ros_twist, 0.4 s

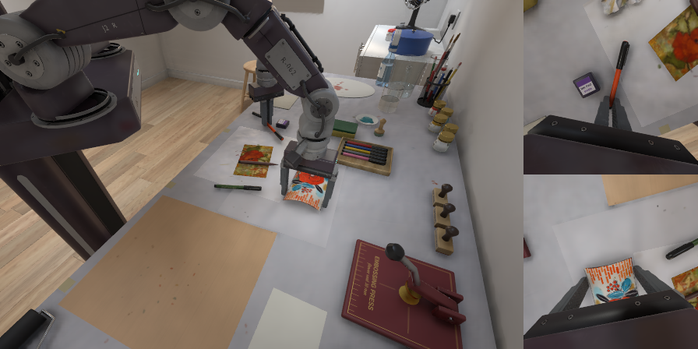R 498 -359 14, 0 0 -100, -72 69 0, 98. L 535 14 21, 0 0 -100, -99 -10 0, 9. Camera 257 -728 482, 24 70 -68, 94 -34 -2

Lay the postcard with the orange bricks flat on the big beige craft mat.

right_twist: {linear: {x: 0.000, y: 0.002, z: 0.041}, angular: {x: 0.00, y: 0.00, z: 0.00}}
right_gripper: {position: 0.091}
left_twist: {linear: {x: -0.001, y: 0.000, z: 0.073}, angular: {x: 0.00, y: 0.00, z: 0.00}}
left_gripper: {position: 0.000}
